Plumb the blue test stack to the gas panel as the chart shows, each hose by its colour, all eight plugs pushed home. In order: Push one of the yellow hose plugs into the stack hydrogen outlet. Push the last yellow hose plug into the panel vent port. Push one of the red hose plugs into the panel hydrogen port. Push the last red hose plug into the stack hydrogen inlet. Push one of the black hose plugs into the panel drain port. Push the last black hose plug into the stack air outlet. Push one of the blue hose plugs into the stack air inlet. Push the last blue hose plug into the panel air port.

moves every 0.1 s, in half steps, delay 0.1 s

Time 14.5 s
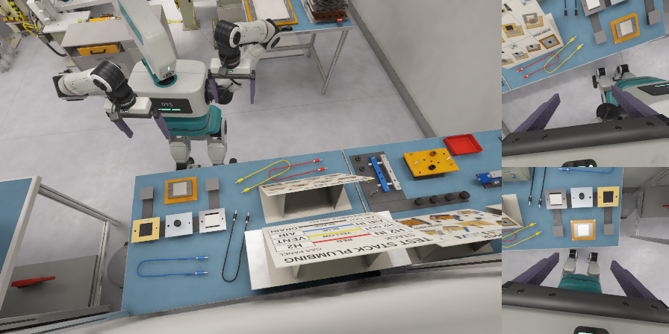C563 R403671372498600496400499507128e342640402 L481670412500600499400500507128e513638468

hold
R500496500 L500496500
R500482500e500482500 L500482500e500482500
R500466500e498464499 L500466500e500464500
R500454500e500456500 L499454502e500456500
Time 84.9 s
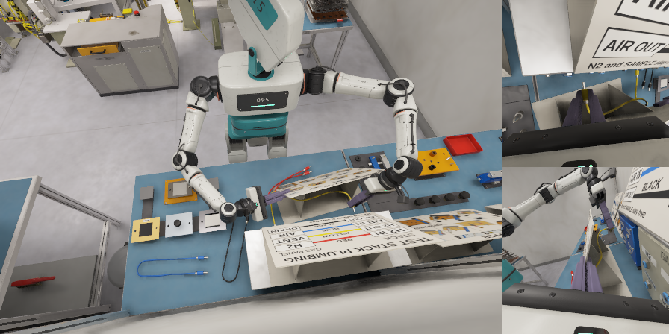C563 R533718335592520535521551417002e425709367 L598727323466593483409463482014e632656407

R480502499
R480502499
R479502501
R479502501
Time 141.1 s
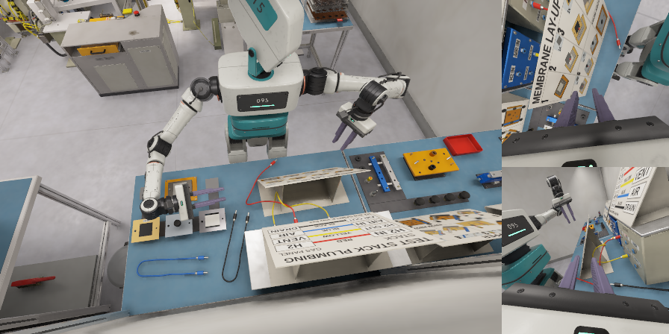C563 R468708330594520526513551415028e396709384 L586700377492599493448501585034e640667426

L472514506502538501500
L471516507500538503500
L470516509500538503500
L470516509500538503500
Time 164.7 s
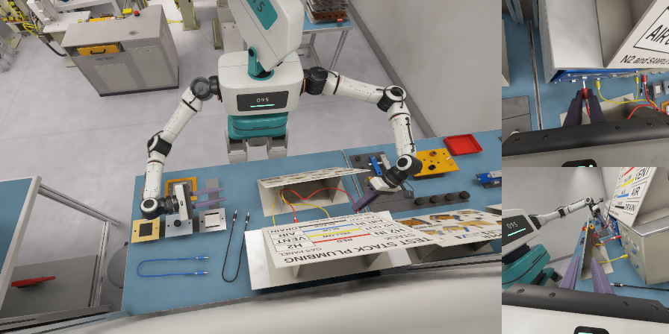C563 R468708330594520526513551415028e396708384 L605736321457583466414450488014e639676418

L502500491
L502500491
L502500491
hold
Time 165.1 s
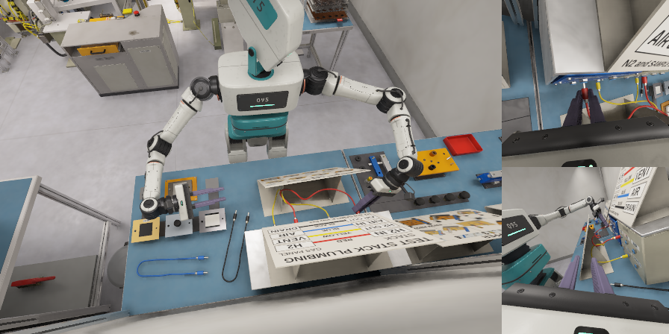C563 R468708330594520526513551415028e396708384 L605736320457584466414450488014e638676416

L502500494
hold
hold
hold
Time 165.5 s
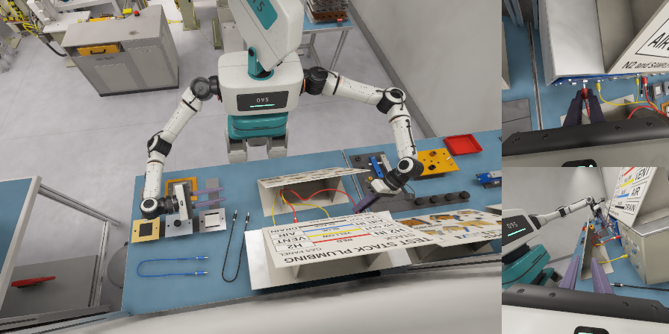C563 R468708330594520526513551415028e396708384 L605736319457583466414450488014e638676416

hold
L502500494
L503500487
L504500485
L503500487
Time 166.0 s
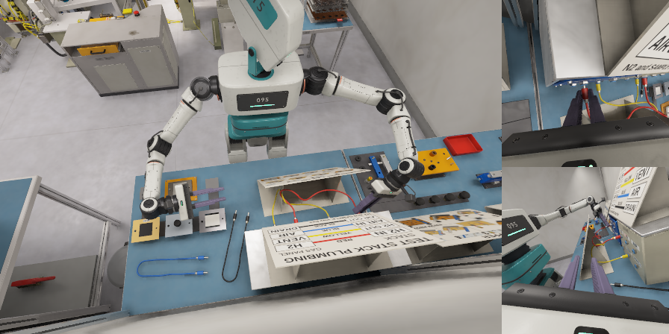C563 R468708330594520526513551415028e396708384 L606736318457584466414450488014e637676415

L503500484
L504500483
L505500481
L504500483
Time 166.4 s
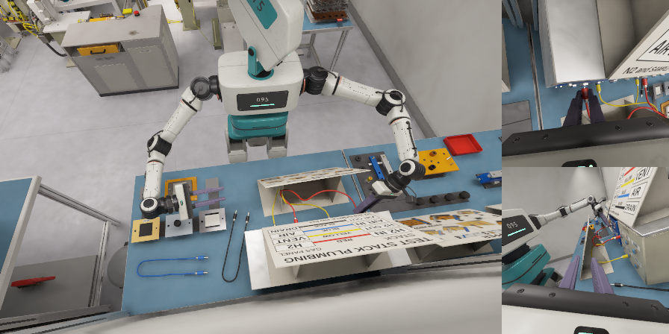C563 R468708330594520526513551415028e396708384 L606736317456584467414450488014e637676413

L504500483
L505500481
L505500478
hold
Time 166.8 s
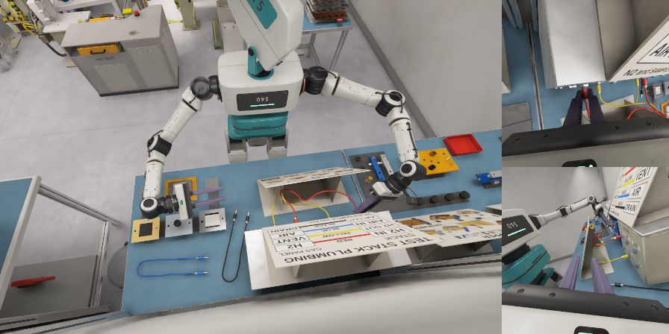C563 R467708331594520526513551415028e396708384 L606736317456584468414450488014e636676412

hold
L502502491497498500500
L503500487496496499500
L502500488
L502500491
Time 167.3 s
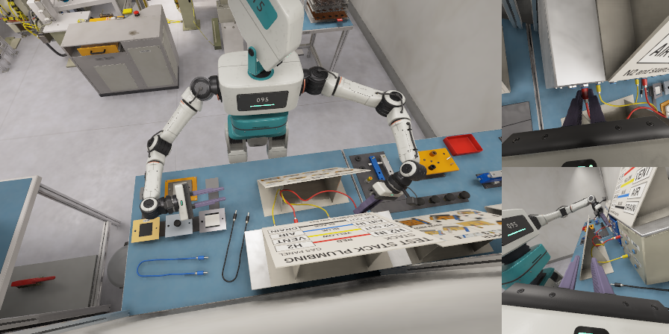C563 R468708330594520526513551415028e396708384 L606736317456584468414450488014e636676412

L501500496
L501500498
L500500503
L499500507
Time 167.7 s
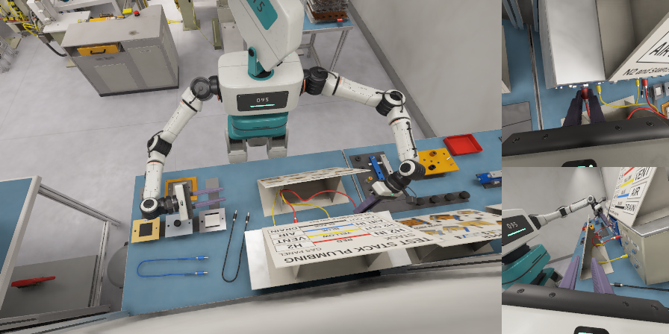C563 R468708330594520526513551415028e396708384 L606736317457584466414451488014e637676413

hold
hold
L499498502500500500500
hold
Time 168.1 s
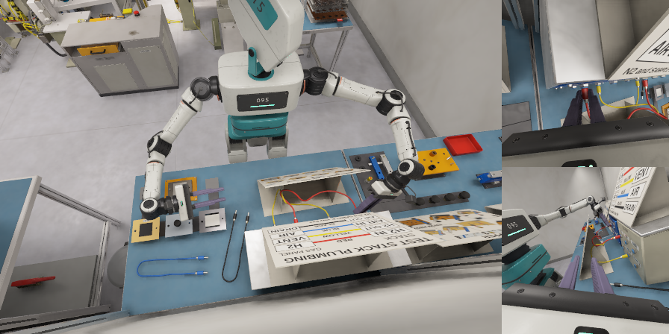C563 R468708330594520526513551415028e396708384 L606736317457583465414451488014e637676414

hold
L500498503
L500500500
hold
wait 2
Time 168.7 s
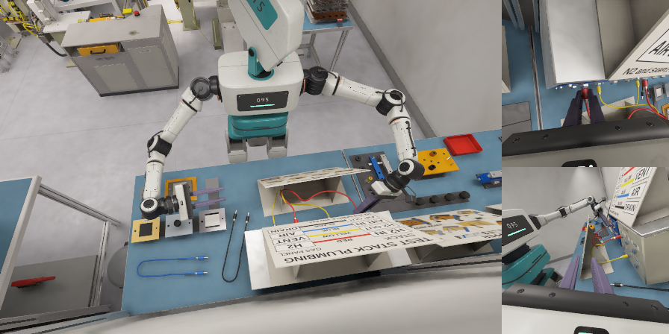C563 R468708330594520526513551415028e396708384 L606736317457583465414451488014e637676414

L500500500500500500514
L500500503
L501498506
L501498506502500501500
hold
L500500503
hold
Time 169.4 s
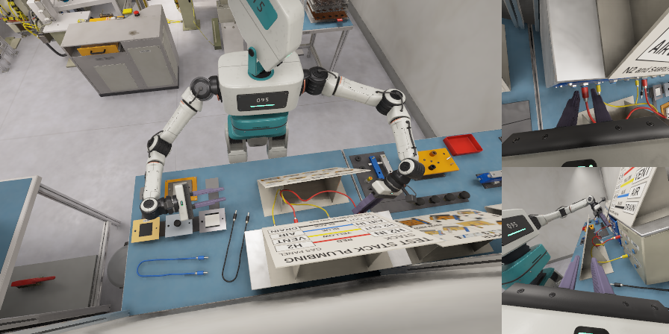C563 R468708330594520526513551415028e396708384 L606736318457583466414450487028e637676414

hold
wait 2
L500500497
hold
hold
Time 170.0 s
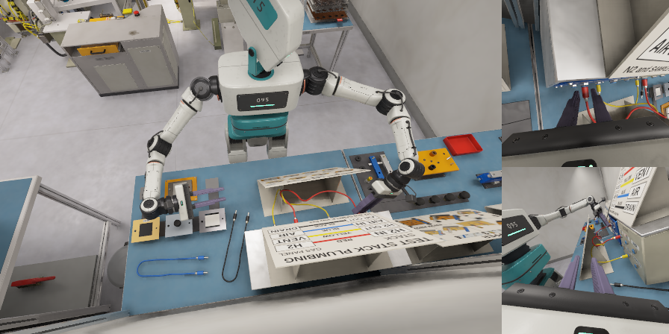C563 R468708330594520526513551415028e396708384 L606736317457583466414450487028e637676414

R500500500500500500503 L502498501
R503504500496494502500 L508484509
R506510502489488504500 L518466520
R510516503482482506500 L528444529501500496500
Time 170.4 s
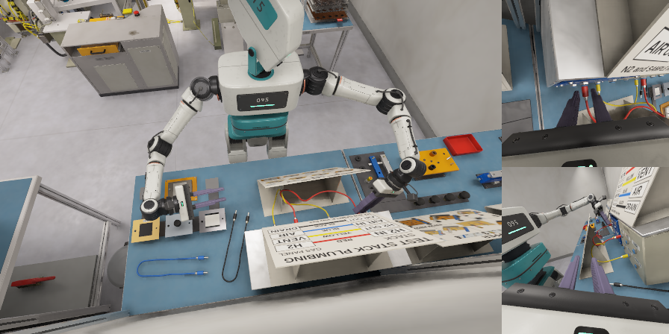C563 R468709330593521528515549414028e396708383 L607733319457583466414450487028e637676415

R512520502477478509503 L535428536502502494500
R513522500475476511495 L539422537506502489500
R514524501475476511500 L539424535508502484500
R513524500477476509500e521476471 L535424534508504481500
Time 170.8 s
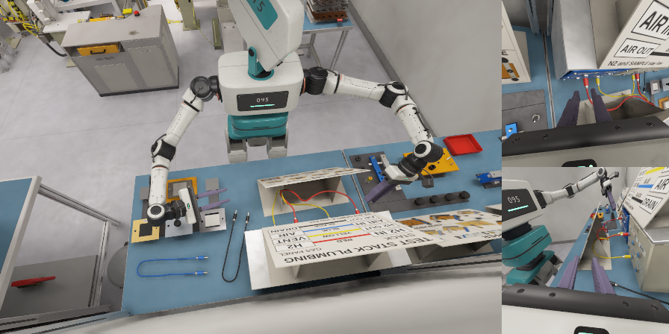C563 R471713331586533539527536411031e402706377 L615718326462587468411456487028e639672420

R511524499477476509505 L528426536508508481500
R511522499475476511500e516468474 L514436543508512478500
R511524499475476511500e513466477 L501450552506518477500
R510522498475476511500e512468479 L493456559505522475500
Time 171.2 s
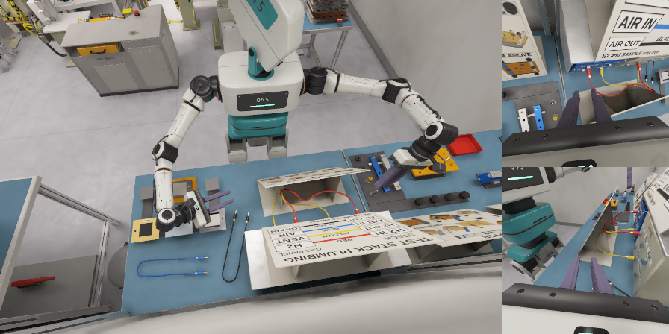C563 R474718331575546547542522412026e407701371 L619703335475593475404472492028e639667420

R510524498475476511500 L489460561505524475500
R511522496475476511500e517478483 L486460561506524477500e500482510
R511522496477476509500 L483460561506526477500
R511524496477476509500e517480486 L479464557505526478500
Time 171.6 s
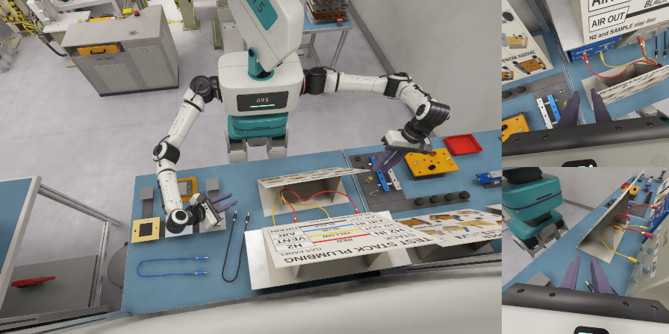C563 R476723331562561550557510418026e411695366 L617694348488598481401490508028e639664423

R512526495474476510500 L475474552504528483500
R512528492474474510500e515482489 L467486543503530490500
R513532490475474511500 L461498538503532497500
R513536487475476511500 L456506531503534500500
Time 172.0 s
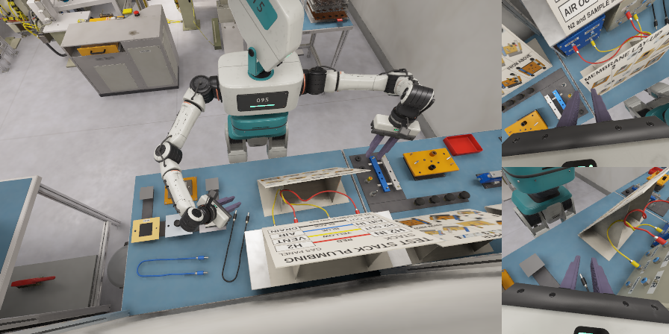C563 R478730330547574548571500430026e414691364 L611689359496599485404501529028e640662425

R514538486477476509500 L453510529502534501500
R512540482477476509500 L450512529500534500500
R514540483477476509500 L452512530500534500500
R514540483474476510500 L453512529502534501500
